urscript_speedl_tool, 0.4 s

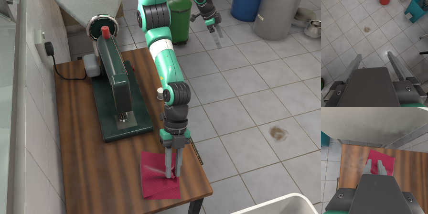R 40 749 381, -3 85 -53, -95 -18 -24, 18. L 289 784 1090, 47 88 -11, -23 0 -97, 80. Base. Camera 807, 0 76 65, 100 0 0

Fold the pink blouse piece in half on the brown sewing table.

speedl(in_tool([0.031, 0.035, 0.020, 0.43, -0.03, -0.03]), a=5) # right
rq_move(197) # right
speedl(in_tool([0.000, 0.000, 0.000, 0.00, 0.00, 0.00]), a=5) # left
rq_move(0) # left
set_base([0.000, 0.000, 0.000])
